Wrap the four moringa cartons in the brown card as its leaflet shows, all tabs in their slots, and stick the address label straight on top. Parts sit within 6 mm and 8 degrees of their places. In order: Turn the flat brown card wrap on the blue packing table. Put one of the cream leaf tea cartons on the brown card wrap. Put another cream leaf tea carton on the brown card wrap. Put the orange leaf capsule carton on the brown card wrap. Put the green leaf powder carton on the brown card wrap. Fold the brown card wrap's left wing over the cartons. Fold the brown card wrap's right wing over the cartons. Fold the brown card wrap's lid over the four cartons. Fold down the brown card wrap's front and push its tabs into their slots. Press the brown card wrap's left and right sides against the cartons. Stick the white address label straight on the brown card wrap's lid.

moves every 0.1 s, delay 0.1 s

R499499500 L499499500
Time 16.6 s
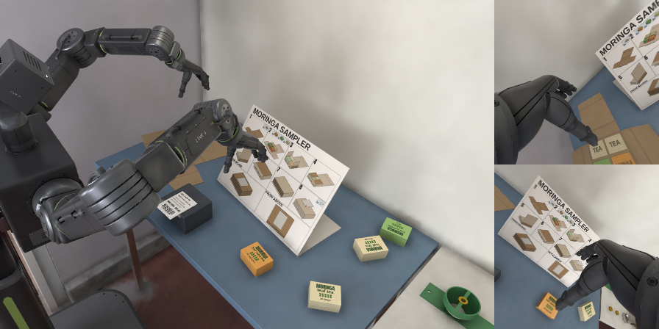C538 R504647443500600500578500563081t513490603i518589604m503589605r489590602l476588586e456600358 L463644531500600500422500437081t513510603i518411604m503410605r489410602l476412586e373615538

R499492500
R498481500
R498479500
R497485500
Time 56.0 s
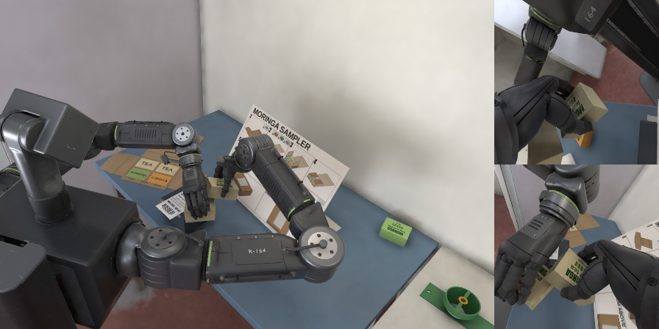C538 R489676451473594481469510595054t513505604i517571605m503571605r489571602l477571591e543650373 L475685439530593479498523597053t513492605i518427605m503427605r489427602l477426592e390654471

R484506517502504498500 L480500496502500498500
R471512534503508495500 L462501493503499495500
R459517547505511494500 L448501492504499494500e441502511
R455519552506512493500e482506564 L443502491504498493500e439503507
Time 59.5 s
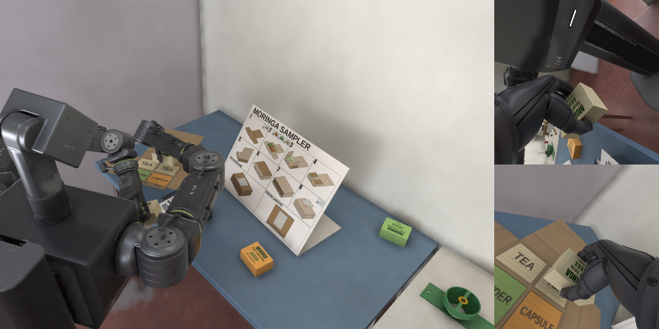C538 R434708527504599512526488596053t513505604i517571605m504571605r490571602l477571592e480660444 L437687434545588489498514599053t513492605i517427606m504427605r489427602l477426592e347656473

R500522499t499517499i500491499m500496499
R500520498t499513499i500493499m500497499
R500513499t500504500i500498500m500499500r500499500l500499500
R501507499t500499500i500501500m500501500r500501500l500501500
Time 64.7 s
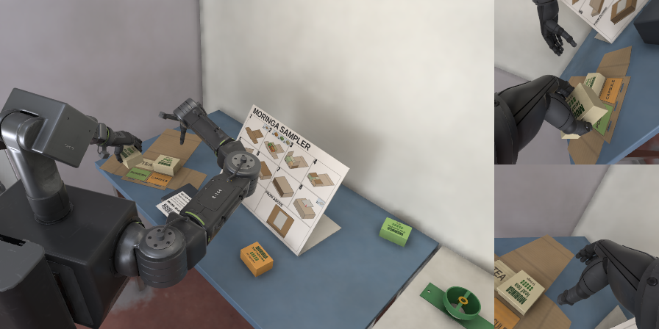C538 R454684529479597515516488598074t513496604i517583605m504582605r490583602l476583588e503653437 L410695511497597523428514432053t513492605i517427606m503427605r490427602l477426592e323651463

L510513537498476502500
R500499499 L511513537498476502500
L512513536497476502500
L512514536497476503500
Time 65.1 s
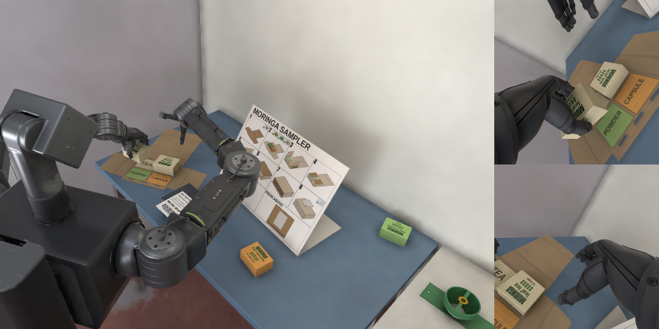C538 R454684529479597515516488598074t513496604i517583605m504582605r490583602l476583588e503653437 L414700524489598517450509414053t513492605i517427606m503427605r490427602l477426592e336652470

L511511529498480503500
L507507517
hold
L501500500501498500500
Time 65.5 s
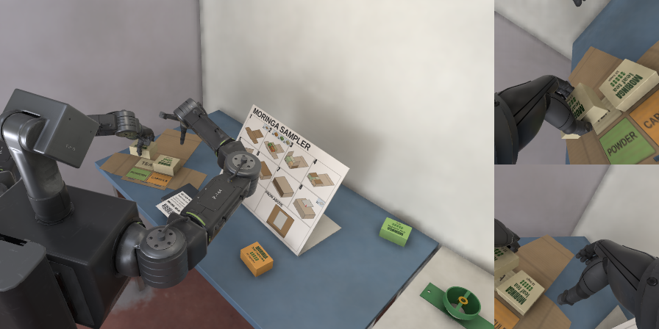C538 R454685529479597515516489598074t513496604i517583605m504582605r490583602l476583588e503653437 L416703532484598512466506406053t513492605i517427606m503427605r490427602l477426592e346654473

hold
hold
hold
L501513499
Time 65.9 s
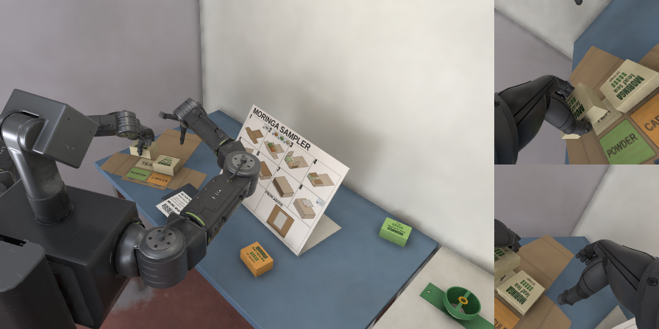C538 R454684529479597515516488598074t513496604i517583605m504582605r490583602l476583588e503653437 L416703532484598513467507406053t513492605i517427606m503427605r490427602l477426592e346654473

L502524500
L501529500m501505500r499502500
L501526499e504510500
L501522499500500499500
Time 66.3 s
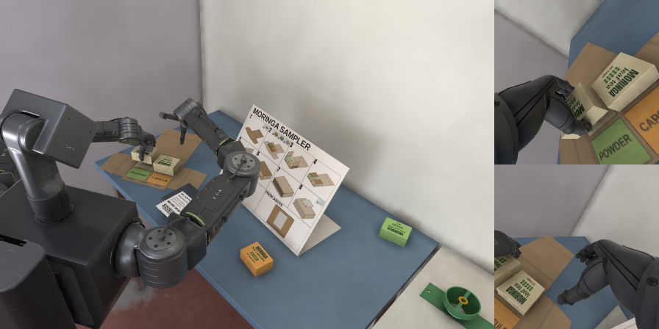C538 R454685529479597515516489598074t513496604i517583605m504582605r490583602l476583588e503653437 L417712532484598513467507406053t513492605i517427606m503427605r489427602l477426592e347658473

L501520498t500487499i500507500m501504500r500502500l500499500
L500514498t500495500i500502500m500501500r500501500
Lt500501500i500499500m500499500r500499500
Lt500501500i500499500m500499500r500498500l500499500
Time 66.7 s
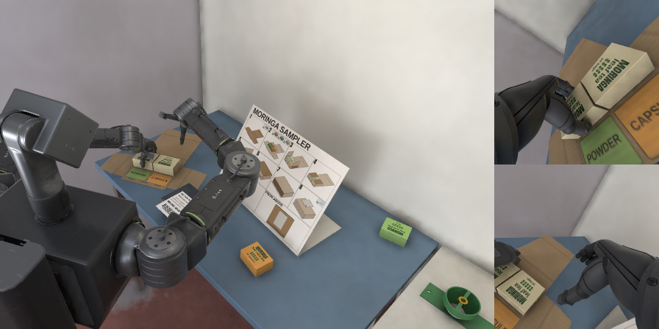C538 R454684529479597515516488598074t513496604i517583605m504582605r490583602l476583588e503653437 L417717532485598513467507406055t513494605i517426605m503426605r489426602l477425592e348660473

L500500499t500502500i500498500m500498500r500498500l500498499
Lt500502500i500498500m500498500r500497500l500498499
Lt500507500i500494500m500494500r500495500l500495498
Lt500509500i500492500m500493500r500493500l500493498
Li500495500r501494500l499494498
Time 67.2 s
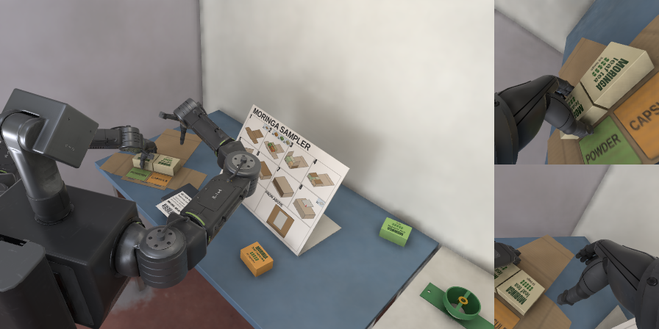C538 R454685529479597515516489598074t513496604i517583605m504582605r490583602l476583588e503653437 L417717532485598513467507406068t513501605i518419606m503420605r489420602l478422591e348660473

Ll499495498
hold
hold
R481501486504499498500 L499480500
R461502474509497497500 L497462502
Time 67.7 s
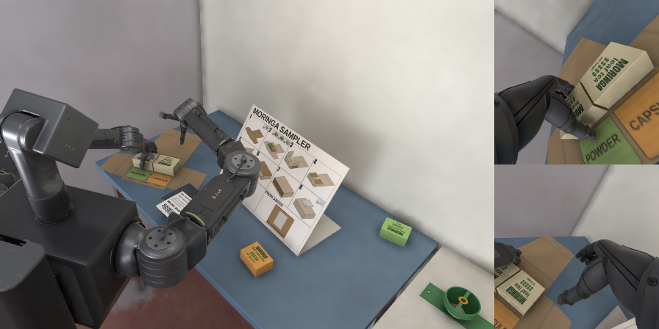C538 R454684529480597515516488598074t513496604i517583605m504582605r490583602l476583588e503653437 L417717532485598513467507406074t513504604i518418606m503418605r490417602l477418589e347660473

R446503464512496496500e497504501 L490452510l500499500
R445503463512495496500e490504505 L483454519
R460502474e491503504 L475461528
R479502486504498499500e495503502 L472470532
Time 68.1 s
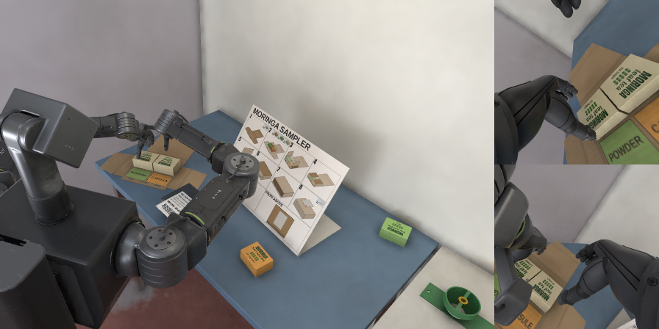C538 R437685519484595526510475596074t513496604i517583605m504582605r490583602l476583588e501654438 L413702536485598513467507406074t513504604i518418606m503418605r490417602l477418589e345653473

L479480524
L489489513
R500499498
hold
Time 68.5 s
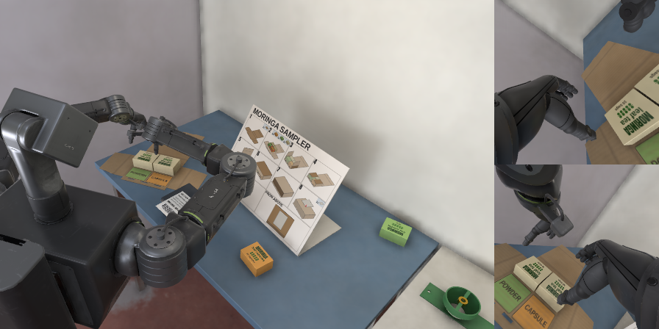C538 R434686517484595528509473596074t513496604i517583605m504582605r490583602l476583588e501654438 L407696544485598512467507406074t513504604i518418606m503418605r490417602l477418589e344651472

hold
hold
B499497500
B497489500
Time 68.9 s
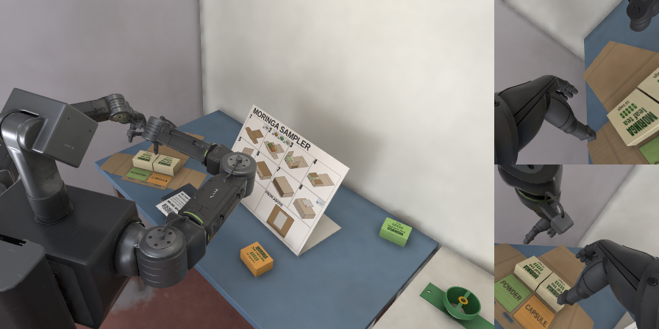C538 R433686517484595528509473596074t513496604i517583605m504582605r490583602l476583588e501654438 L407696544485598513467507406074t513504604i518418606m503418605r490417602l477418589e344651472

B494478500
B490467500
B487457499
L502498497 B485449499
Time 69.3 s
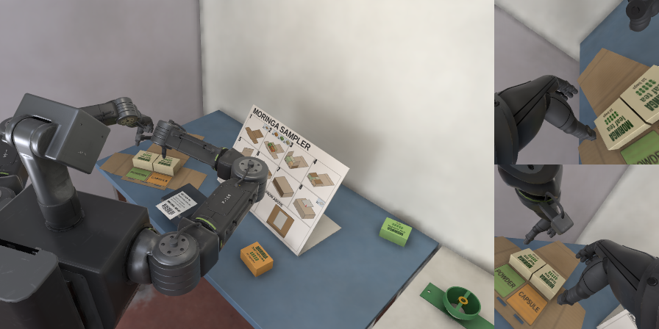C538 R446686510484595528509473596074t513496604i517583605m504582605r490583602l476583588e514654430 L419696537485598513467507406074t513504604i518418606m503418605r490417602l477418589e357651465

B483444499
B482440499
B482439499
B483440500
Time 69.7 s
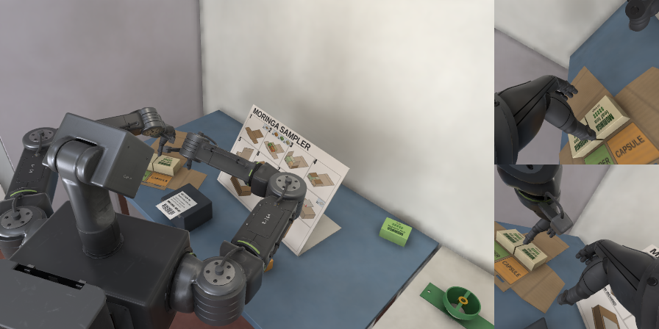C538 R469686495484595528510473596074t513496604i517583605m504582605r490583602l476583588e536654415 L443696522485598513466507406074t513504604i518418606m503418605r490417602l477418589e379651450

B483443499
B485449499
B487457499
B490466500
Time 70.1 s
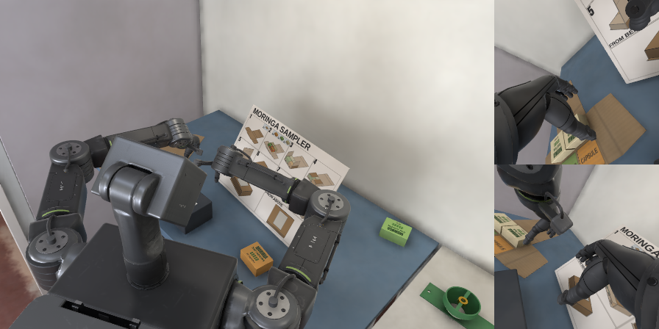C538 R490686482484594528510473596074t513496604i517583605m504582605r490583602l476583588e556654402 L464696509484598513466507406074t513504604i518418606m503418605r490417602l477418589e399651438

B493476500
B496488500
hold
hold
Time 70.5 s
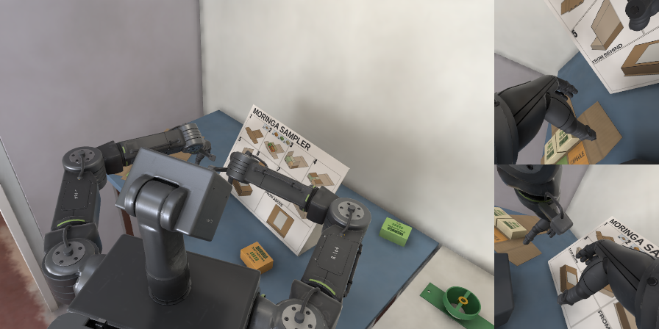C538 R496686478484595528510473596074t513496604i517583605m504582605r490583602l476583588e562654399 L469696505484598513466507406074t513504604i518418606m503418605r490417602l477418589e405651434

hold
hold
hold
hold
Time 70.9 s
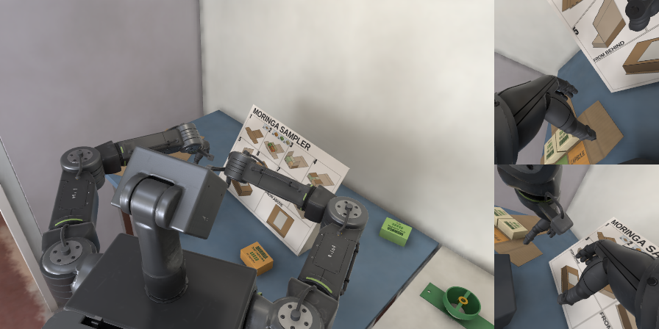C538 R495686478484595528510473596074t513496604i517583605m504582605r490583602l476583588e562654399 L469696506485598513466507406074t513504604i518418606m503418605r490417602l477418589e405651434

hold
R503497499501500499500 L501499496500501500500
R517487496503498496500 L511496481500506499500
R533475494507495492500 L521492463499511498500
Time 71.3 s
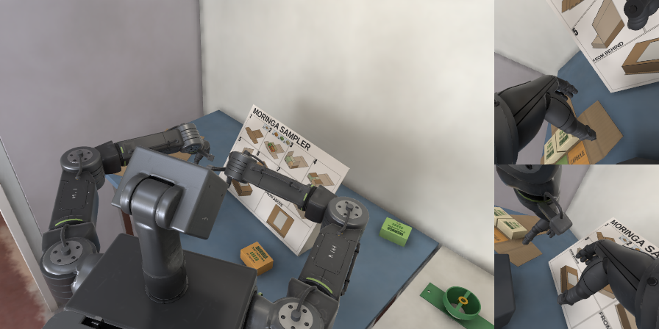C538 R496685478485595529509472596074t513496604i517583605m504582605r490583602l476583588e563654398 L469696504485598513464507407074t513504604i518418606m503418605r490417602l477418589e404651434

R546466492509493489500 L529489450499516497500
R551463491510493488500e536480477 L532489444499517496500
R551462492510493488500e537480473 L532491443498518496500
R548464492509493488500e534481472 L532492444498517496500
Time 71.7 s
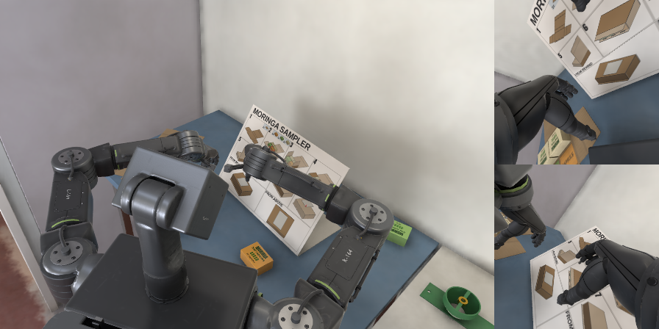C538 R513673476496592539497461592074t513496604i517583605m504582605r490583602l476583588e575648390 L479693487491599515448508415074t513504604i518418606m503418605r490417602l477418589e400651432

R534475494506495491500 L532494444498513496500
R518486496 L532496443498508496500e508499503
L532499443498504496500e513500505
L532502443498502496500e516495506
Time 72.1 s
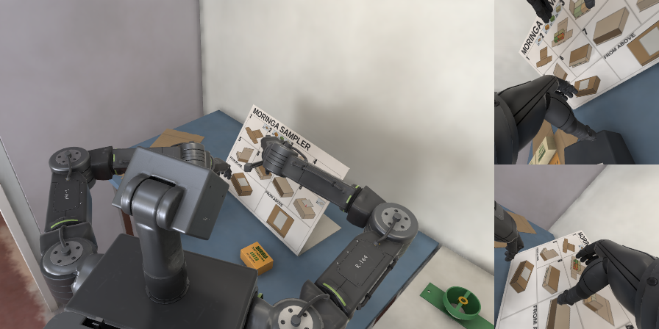C538 R521666474501590543489457590074t513496604i517583605m504582605r490583602l476583588e581644384 L489691467497599514439509421074t513504604i518418606m503418605r490417602l477418589e400650433

L532505444498501496500e522489507
L532508443498503496500t500501500i500498500m500498500r500498500l500497499e527483507
L532510444499507496500e525490507
L531513445499512497500t500502500i500497500m500497500r500497500l500497499e523499507
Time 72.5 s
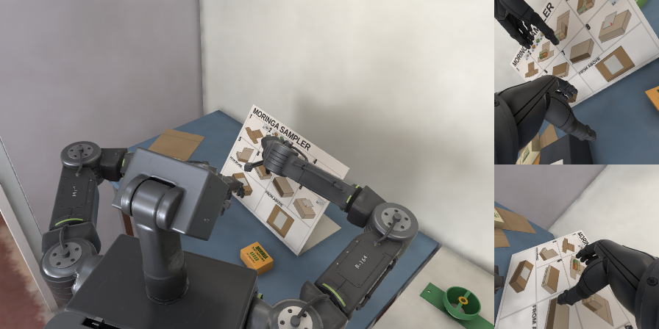C538 R521666474501590543489457590074t513496604i517583605m504582605r490583602l476583588e581644384 L500694448502599512437511423077t513505604i518416606m503416605r490415602l477416588e408646435

L530515445498516496500t500502500e525508505
L530516446498517496500t500502500i500498500m500497500r500498500l500498499
L530517446498518496500t500502499i500498499r500498500
L528515449499517496500m500498500
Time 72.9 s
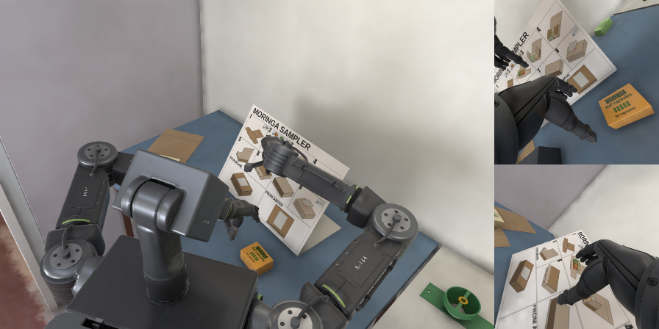C538 R521667474501590543490458590074t513496604i517583605m504582605r490583602l476583588e581645385 L510699430508599510424513436081t513507604i518415605m503413605r490413602l477414587e417650436

L520511463499512497500
Lt500501500
Li500497499
hold
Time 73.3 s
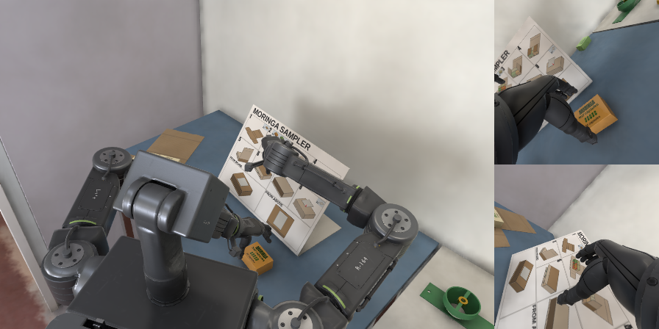C538 R521666474501590543490457590074t513496604i517583605m504582605r490583602l476583588e581645385 L515702420512599508418514445081t513509604i518415606m503412605r490412602l477414587e422653437

hold
hold
L504518503t500499500i500499499m500501500r500501500
L508535506t500498501i500501500m500503500r500502500l500502501e508521499
L508543506t500497501m500502500r500504500
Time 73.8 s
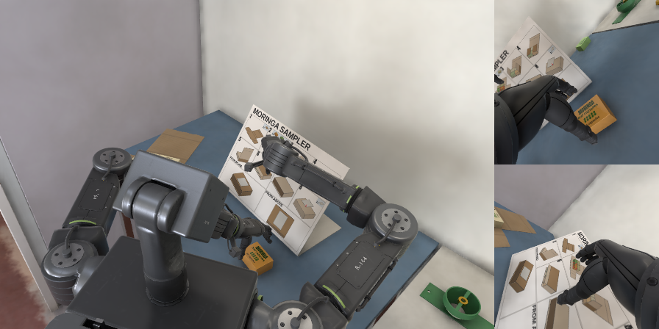C538 R521666474501590543490457590074t513496604i517583605m504582605r490583602l476583588e581645385 L515705421512599508418514445081t513508604i517416606m503413605r490413602l477414587e423656437

L505538504t500492502i500502500m500503500l500502501
L502525501t500498500i500497499m500501500
Lt500495501i500497499m500502500
Lt500490502i500499500m500503500r500504500l500503502
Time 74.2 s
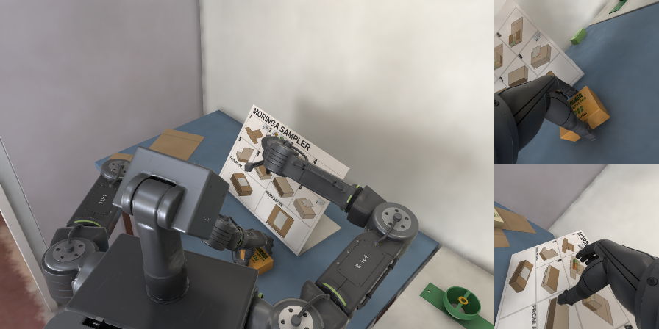C538 R521667474501590543489457590074t513496604i517583605m504582605r490583602l476583588e581644384 L517717422512599507418514445073t513503605i517420607m503416605r490416602l477416588e424662436

Lt500489502i500501500m500504500l500504502
Lt500488501i500503500m500504500
Lt500491500i500504500
Lt500494500i500504501
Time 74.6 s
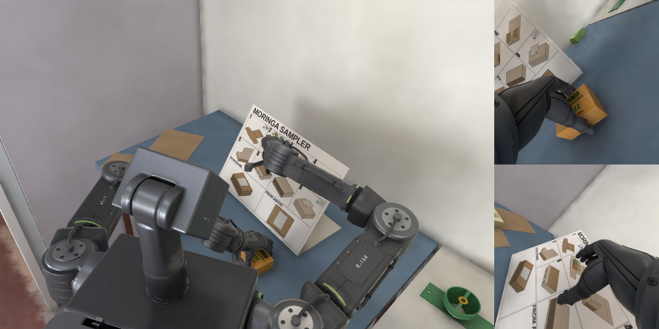C538 R521667474501590543490457590074t513496604i517583605m504582605r490583602l476583588e581644384 L517717422512599508418514445060t513493607i517421607m503420605r490420602l477420590e424663436

Lt500494499i500506500m500503500r500503500l500501500
hold
hold
Lt501491499i500505500m500503500r500503500l499501500
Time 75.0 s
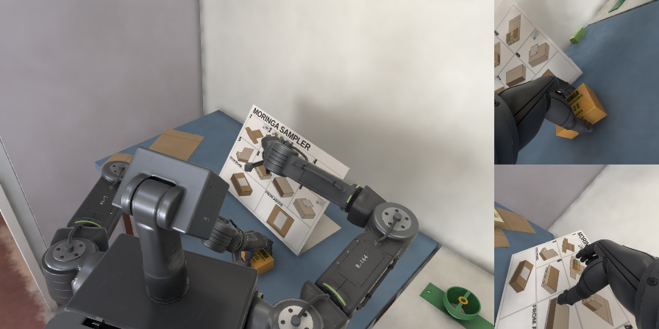C538 R521667474501590543489457590074t513496604i517583605m504582605r490583602l476583588e581644384 L517717422512599508418514445057t513493606i517424607m504423605r490422602l477423591e424663436

Lt501490499i500505500m500503500r500503500
Lt500489499m500503500r500503500
Lt499488499i500506500m500503500r500503500l500501500
Lt499479497i500510500m500505500
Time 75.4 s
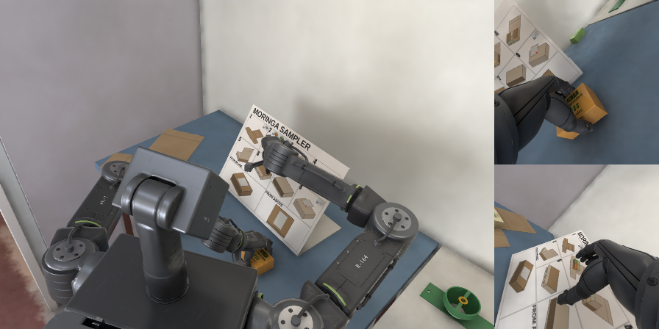C538 R521667474501590543489457590074t513496604i517583605m504582605r490583602l476583588e581644384 L517717422512599508418514445055t514493606i517425606m504425605r490425602l477424591e424663436

Lt500474495i500513499m500506499r500503500
Lt500472494i500514499m500507499r500503500
Lt500472494i500515499m500508499r500504500l500501500
Lt499471494i500515499m500508499
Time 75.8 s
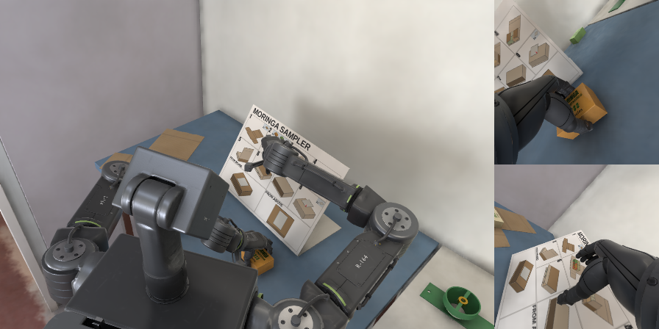C538 R521667474501590543489457590074t513496604i517583605m504582605r490583602l476583588e581644384 L517717422512599508418514445053t514492605i517427606m503426605r490426602l477425592e424663436

hold
hold
hold
R515491485502497504500 L499487499
R531483470503494509500 L499474499
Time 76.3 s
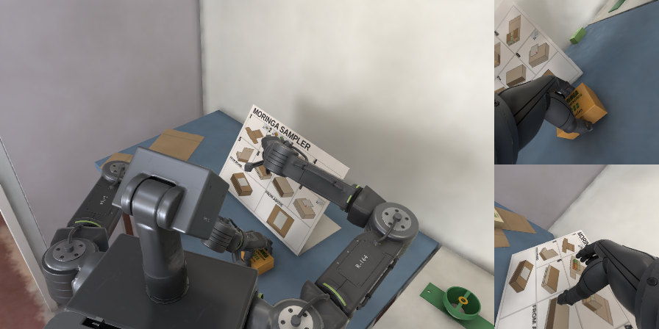C538 R522666473500590543489457590074t513496604i517583605m504582605r490583602l476583588e582644383 L517716422512599508418514445052t514492605i517427606m503427605r490426602l477425592e424662436

R545477460504492512500 L500464499e500476502
R550475458504492513500 L501464498e500474502
R553475461504491513500 L500474499t498471494l501499500
R555476465504492513500 L499486500
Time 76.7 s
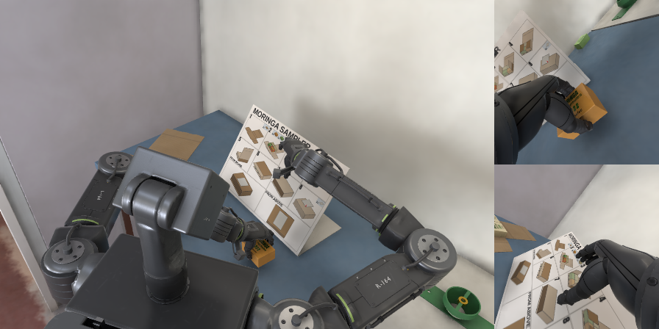C538 R537658460483587547488451586074t513496604i517583605m504582605r490583602l476583588e596646363 L518705422512599508418514445052t514492605i517427606m503427605r490426602l477425592e424654437

R557477470502497509500
R559479475499504504500
R560481483495511499500e509491465
R561484490493515496500
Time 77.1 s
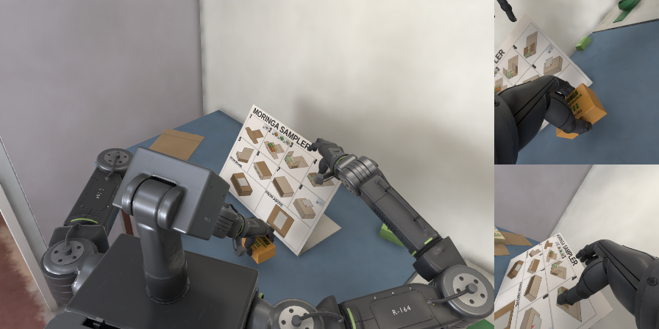C538 R557652450478585548493450586074t513496604i517583605m504582605r490583602l476583588e602645345 L518704422512599508418514445052t513492605i517427606m503427605r490426602l477424591e424653437

R562490498492517494500
R563498503491517493500
R562511505491518492500
R559522505491518492500t500499500i500501500m500501500r500501500l500501500
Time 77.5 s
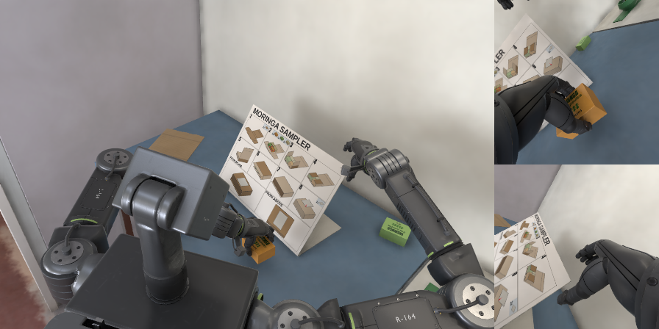C538 R579651450493591542507459591074t513496604i517583605m504582605r490583602l476583588e602643342 L517704422512599508418514445052t513492605i517427606m503427605r490426602l477424591e424654437

R554533505492517495500 Ll500499500
R550540504492517498500t500498500i500502500m500502500r500502500l500501499
R546546504493516500500
R543550503493516501500t500498500i500502500m500502500l500502499
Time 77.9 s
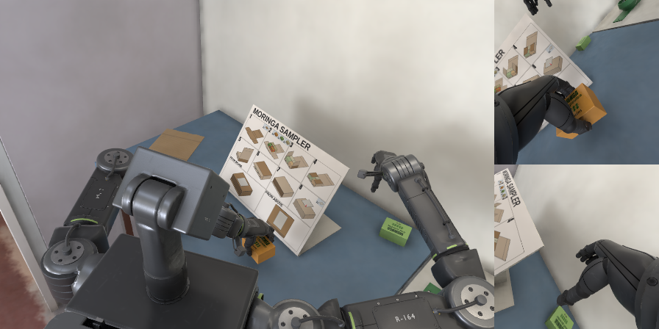C538 R597663451502594533524467591078t513494604i517585605m504584605r490585602l477582589e602646342 L518704422512599508418514445052t512492605i517427606m503427605r490426602l477423591e424653437

R540553502494515501500r500501500l500503498e499508506
R538555502494515501500t500499500m500502501r500502500l500504498
R536556502494514501500m500502500
R534557501494514501500t500499499i500501499m500502500r500502500l499503498
